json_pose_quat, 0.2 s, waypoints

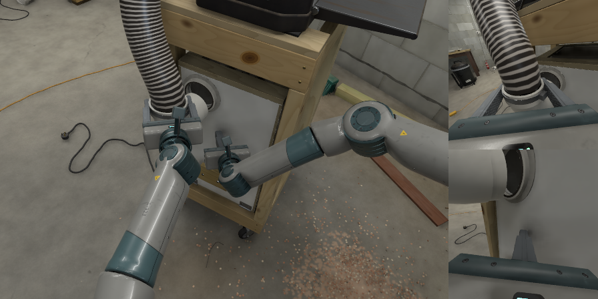R 873 -155 571, 81 -47 -34, -50 -86 0, 0. L 900 6 774, 86 -46 -21, -48 -88 0, 96. Camera 348 329 1327, 47 -46 -76, -65 -76 6
{"right": {"position": [0.873, -0.155, 0.571], "rotation": [0.150, 0.790, -0.213, 0.555], "gripper": 0.000}, "left": {"position": [0.900, 0.006, 0.774], "rotation": [0.153, 0.755, -0.192, 0.608], "gripper": 0.096}}

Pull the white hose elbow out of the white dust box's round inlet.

{"right": {"position": [0.873, -0.158, 0.571], "rotation": [0.152, 0.789, -0.215, 0.555]}, "left": {"position": [0.897, 0.013, 0.774], "rotation": [0.155, 0.754, -0.189, 0.610], "gripper": 0.087}}
